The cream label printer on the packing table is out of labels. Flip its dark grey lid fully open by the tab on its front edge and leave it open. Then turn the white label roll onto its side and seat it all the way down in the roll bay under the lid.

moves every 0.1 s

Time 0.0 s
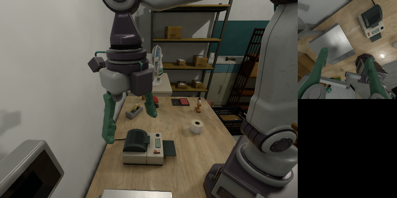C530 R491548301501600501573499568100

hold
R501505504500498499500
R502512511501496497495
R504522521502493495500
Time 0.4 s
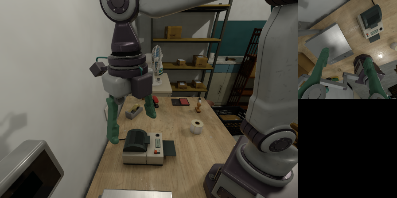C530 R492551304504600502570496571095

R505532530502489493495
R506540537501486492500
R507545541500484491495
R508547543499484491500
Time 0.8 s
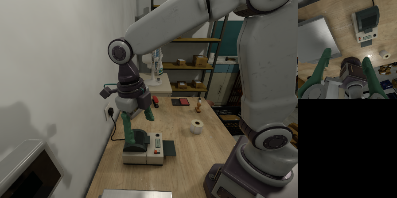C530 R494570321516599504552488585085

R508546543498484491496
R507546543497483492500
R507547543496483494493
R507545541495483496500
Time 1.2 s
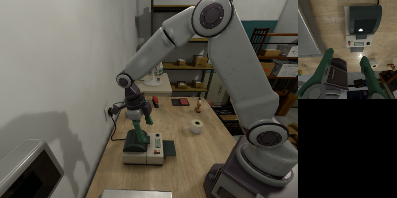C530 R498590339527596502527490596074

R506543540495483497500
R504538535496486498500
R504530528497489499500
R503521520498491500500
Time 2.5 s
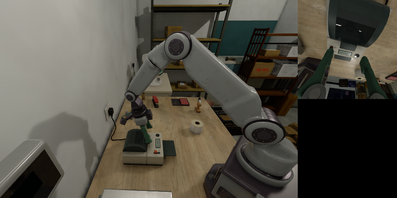C530 R500611355530595501503498600071

R499522499498500497500
R500518499499500497500
R500511499
R500505500
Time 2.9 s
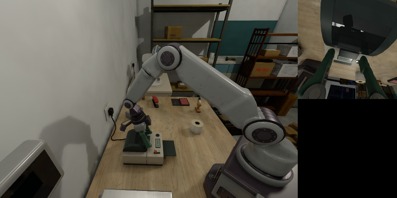C530 R500619355534594499503500600068

hold
hold
R500500500500500500491
hold
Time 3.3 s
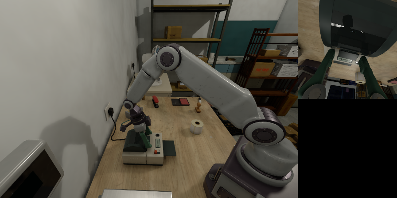C530 R500619355534594499503500600063

hold
hold
R500500500500500500486
hold
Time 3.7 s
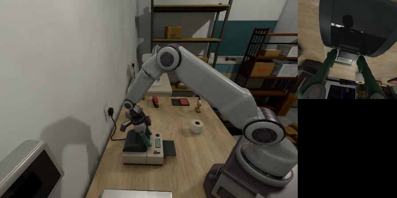C530 R500619355534594499503500600050

hold
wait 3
R498493500500501501500
R496485500500501502500
R491476500500500504500
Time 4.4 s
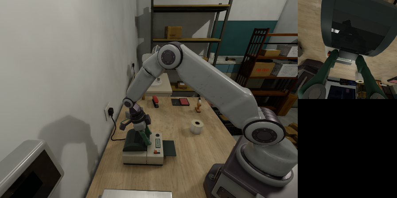C530 R499616355533594499503500600050

R486471500500500505500
R479468500499500505500
R472467501500500506500
R465470501500500507506
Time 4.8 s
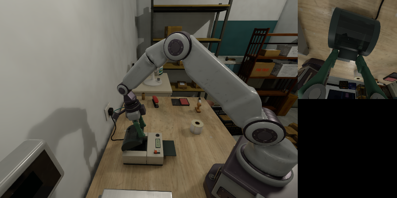C530 R491602355526597499503500600050

R462476501500500507500
R458483501500500507500
R456490501500500507500
R457498501501500507500
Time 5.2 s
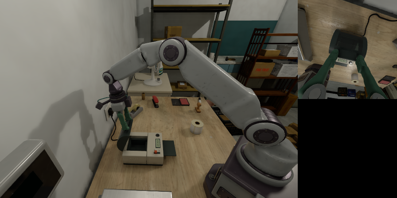C530 R473594356517599499503500600050

R461504501501500506500
R469508501500500505500
R477509500500500504500
R484509500500500503500
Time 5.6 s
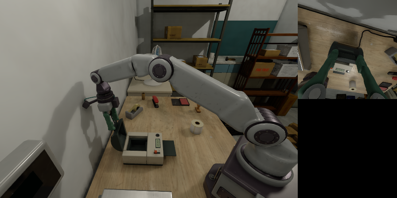C530 R459596356510600500503500600050

R490507500
R495505500
R499504500500500500514
R500503500500500500512
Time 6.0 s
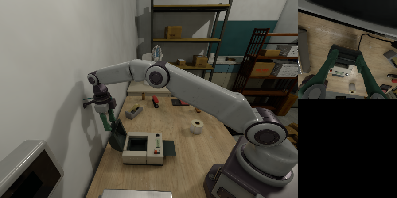C530 R455597356508600500503500600050

hold
R500501500
hold
hold
R502490501500500501508
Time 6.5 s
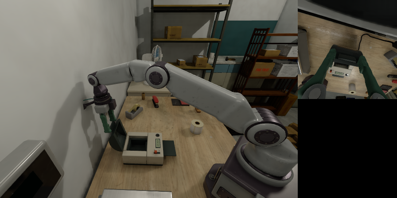C530 R456597356508600500503500600062

R507481503501500501515
R521482509502501497500
R536488515502502492500
R549497521501502487500
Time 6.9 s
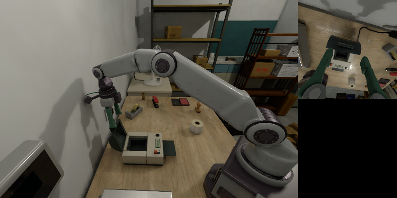C530 R464591360513599502505497600077

R557506524501503484506
R561511524501503483500
R561513524500503483500
R560515524499504483500
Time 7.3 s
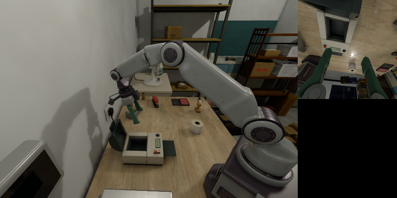C530 R487594369533594502507495600083

R559517524498504483506
R559519524497504484500
R559520523497504485500
R557521523497504485500
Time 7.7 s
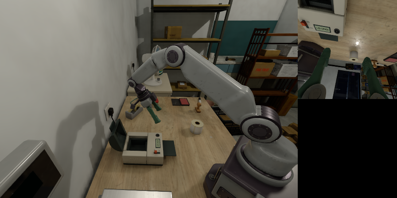C530 R516602381556582495513497599089

R556523523497505486506
R556525522496506488500
R555526522496506489500
R552526521497505490500
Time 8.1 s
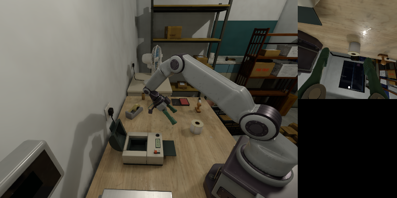C530 R538611390569571486520499598095

R548525519498505492505
R540522516499504495500
R531518513499503496500
R520513509500502497500
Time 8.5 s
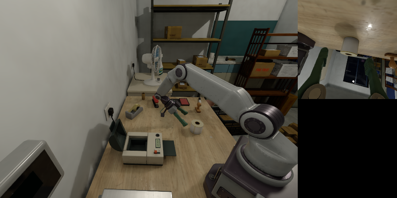C530 R559622398575562478528500596100

R512508505
R505503503500500500500
hold
R500500500
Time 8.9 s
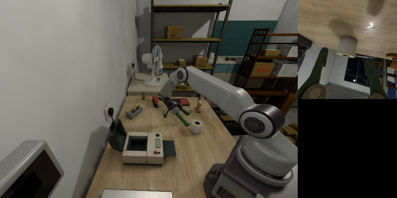C530 R562624399575562477529500596100

hold
R500501500
R505505498
R511511496
R518517494
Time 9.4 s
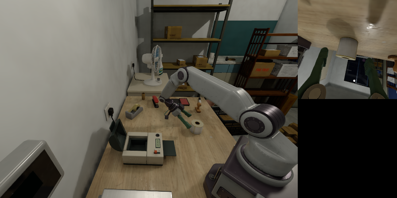C530 R565628398575562477529500596100

R523521493500500499493
R523520493
R519516494
R513511496
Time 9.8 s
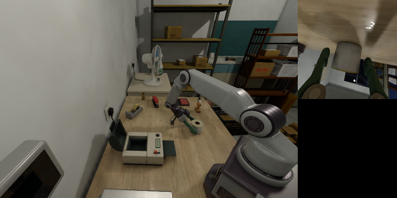C530 R575636395576561477529500596093

R508506498
R504503499
R501501500
hold
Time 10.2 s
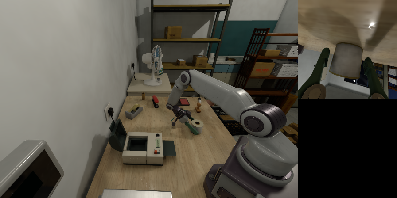C530 R576637395576561477529500596093

R500499500500500501490
hold
R500500500
hold
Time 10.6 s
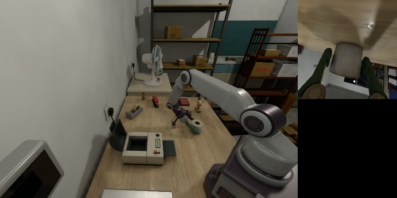C530 R576637395575562477529500596083

R500500500500500499477
hold
hold
hold
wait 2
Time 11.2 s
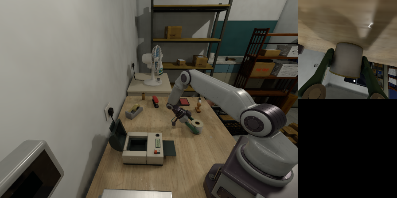C530 R576637395576561477529500596071

R499490500501500501500
R496481501502500502500
R487480504505501507500
R477484507508501512500
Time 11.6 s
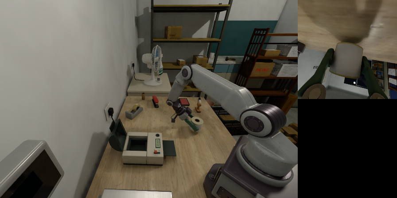C530 R573631396572566480529498596071

R468491509512502517500
R462498510515503521500
R459501511516504524500
R458501512516505524500
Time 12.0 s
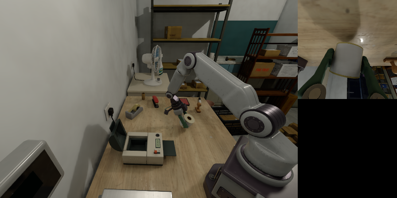C530 R558629400548588494535487593071

R457500512515507524500
R455499512514507525500
R454498513514507525500
R454498514514508525500
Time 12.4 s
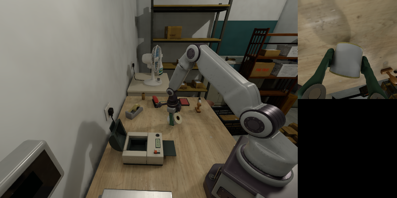C530 R538629405513598511550483585071

R453499513513508525500
R452498513512508525500
R452498514512508525500
R453498513512507524500
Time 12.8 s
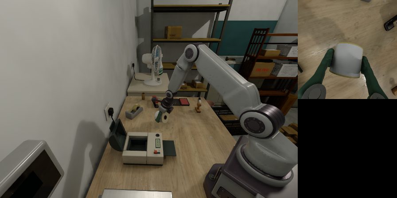C530 R517628411480593531566490575071

R457501510511506522500
R465505509509505518500
R479512506505503512500
R490517503502501506500
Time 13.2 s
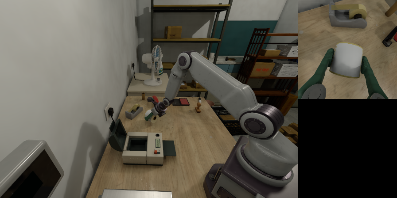C530 R502631415459580544573499569071

R497516501
R499510500501500500500
R500505499
hold
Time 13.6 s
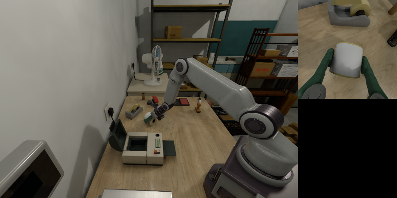C530 R501636415458579545573500568071

R501500500
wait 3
R500501500
R500502500
R500500500
hold
hold
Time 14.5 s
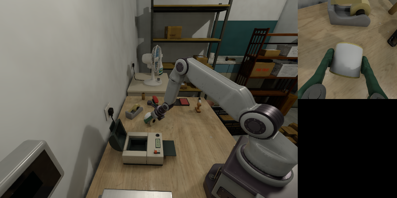C530 R501636415458579545573500568071

hold
hold
hold
R500500500500500500515
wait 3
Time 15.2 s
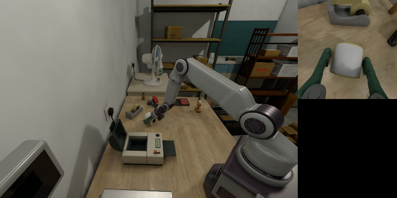C530 R501636415458579545573500568086

R500498500500500500505
R500490500502500502500
R500481500505500505509
R499473501508498504500
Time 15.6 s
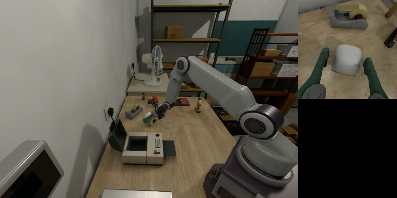C530 R501633415456577547573500568095

R499471501509495501500
R500478501508491494500
R500488500505487486500
R500494499503484481500
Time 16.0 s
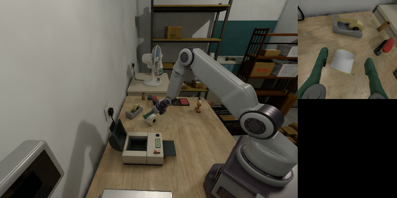C530 R501622415455574550562486577100

R500496500502483479500
R501497500501482479500
R501498499500482481500
R500499499500487487500
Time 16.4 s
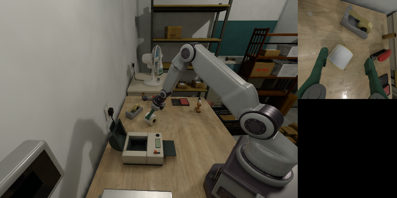C530 R501621415467585541532469590100

R500499499500494493500
R500499500499496496500
R500499500499496497500
R500500500500497497500
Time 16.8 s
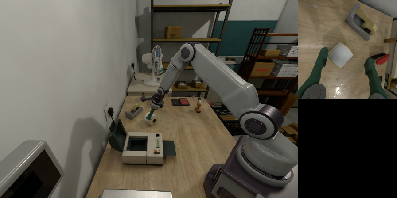C530 R501620415471588538522468592100

R501500501500497497500
R502500501500497496500
R501499500499496497500
R499499499499496497500
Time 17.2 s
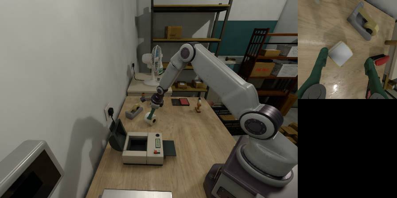C530 R502620415474590536515467593100

R499499499499496497500
R500499500498493495500
R500498500497487490500
R501497499496481486500
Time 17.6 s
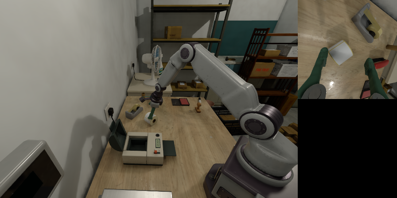C530 R502619415479593530500469595100

R501497498495478486500
R501497498493477487500
R501497499492476487500
R501496499492477489500
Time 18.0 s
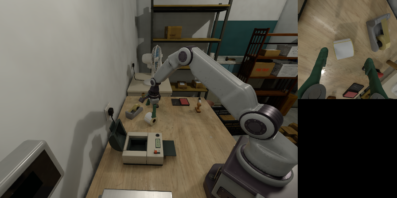C530 R502618414491598515462482591100

R500497498492479492500
R500498499492481494500
R501498499494485495500
R501498499496490497500
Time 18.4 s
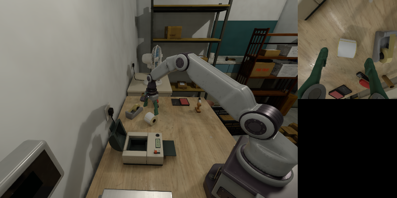C530 R502617414499600502437497577100

R500499500497494499500
R500500500498497499500
hold
R500500500
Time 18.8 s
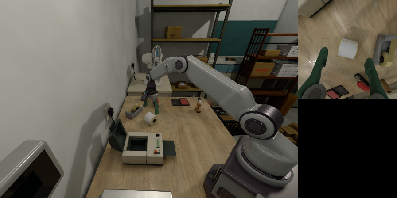C530 R502616414500600499432501573100

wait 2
R501507501500500500495
R502515502500500500487
R502521502
R501523501
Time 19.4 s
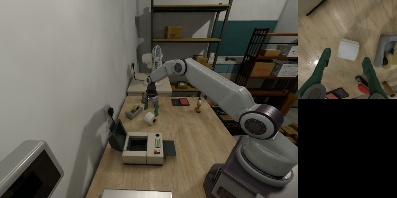C530 R503622414500600499432501573087

R501518500
R500511500
R500505500
R500502500500501500500
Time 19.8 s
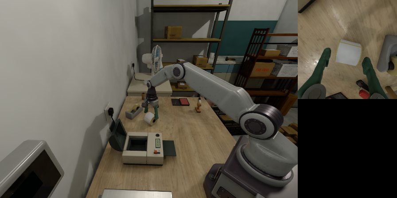C530 R503628414500600499432501573087

hold
R500500500500500500487
hold
hold
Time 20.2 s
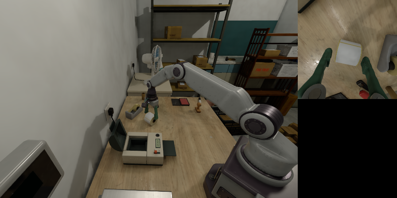C530 R503628414500600499432501574075

hold
R500500500500500500478
hold
hold
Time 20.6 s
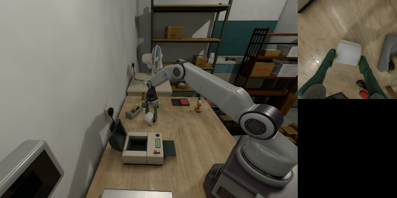C530 R503628414500600499432501574063

hold
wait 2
R500491500
R499480498500501500500
R497468491500504500500
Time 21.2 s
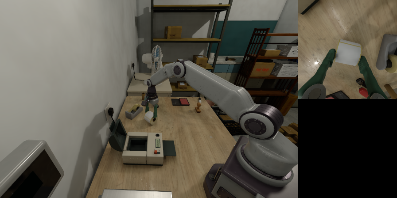C530 R503624414500600499433501574063

R494462482500508500500
R490462469500513500500
R486467457499517500500
R484473450499520500500
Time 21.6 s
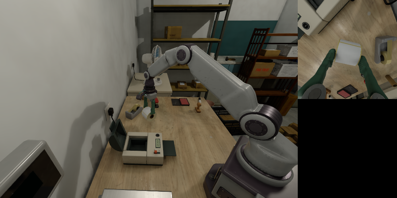C530 R499608401500600500448500585063

R483478447500521500500
R483484445500521500500
R483491444499521501500
R483498446499520500500
